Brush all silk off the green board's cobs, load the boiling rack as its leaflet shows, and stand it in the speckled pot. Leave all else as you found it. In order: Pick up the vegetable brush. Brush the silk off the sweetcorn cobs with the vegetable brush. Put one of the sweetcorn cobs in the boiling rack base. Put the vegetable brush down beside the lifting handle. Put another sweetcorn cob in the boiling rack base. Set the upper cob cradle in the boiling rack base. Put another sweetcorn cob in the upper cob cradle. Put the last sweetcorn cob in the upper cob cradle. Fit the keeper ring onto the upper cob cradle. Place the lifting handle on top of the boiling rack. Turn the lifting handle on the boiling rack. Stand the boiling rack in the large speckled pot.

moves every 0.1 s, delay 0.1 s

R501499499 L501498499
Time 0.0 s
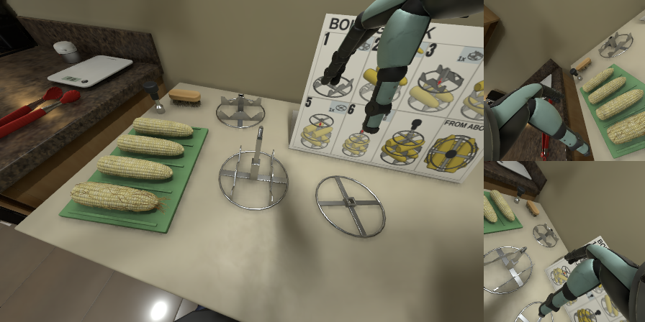C552 R532526296501600499492501600080t513490603i518589604m503589605e605505269 L422526292501600499508499400080t513510603i518411604m503410605e372522233

R501496498 L501496498
R500491497e500493497 L501491497e500492497
R500485497501500500500e501485494 L501485497501500500500e501483493
R501480496e501479492 L501479496e501478492
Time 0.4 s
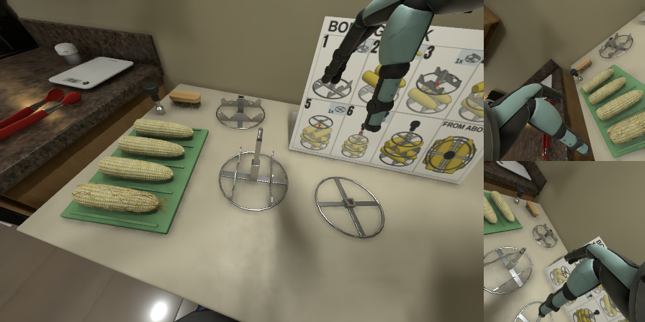C551 R531526296501600499492501600080t513490603i518589604m503589605e605505269 L422525293501600499508499400080t513510603i518411604m503410605e373522233

R501477496e501477491 L501476496e502476495
R501474498e500476492 L501474498e503476498
R501476500e500477492 L501475500e502476498
R500480501501500500500e501479493 L501480500501500500500e501478496
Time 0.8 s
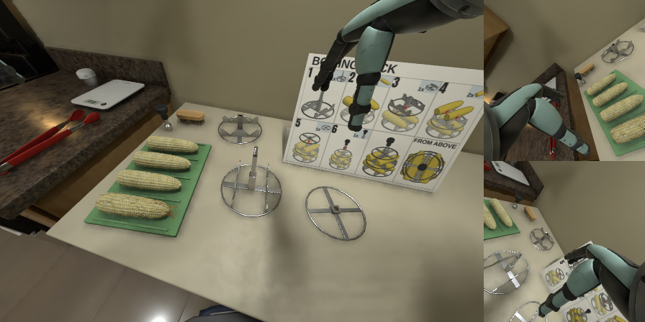C548 R531527303501600500492500600080t513490603i518589604m503589605e604507272 L422527299501600499508499400080t513510603i518411604m503410605e373524238

R500481499e501480494 L500482499e501479495
R501479498e500479493 L500479499e502478496
R501481499e500480494 L501480499e502479497
R501482499e500481495 L501481499e502479497
